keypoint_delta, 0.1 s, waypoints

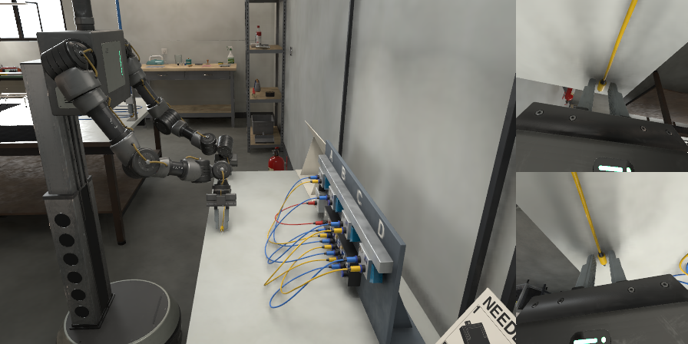R -137 715 1273, 1 91 -41, 100 0 4, 24. L -159 715 1816, -2 86 51, -100 0 -5, 24. Base. Camera 731, 0 37 93, 100 0 0

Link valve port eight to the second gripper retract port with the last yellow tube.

R500500500523499501476499499 L500499500523501501476501499 B500500500
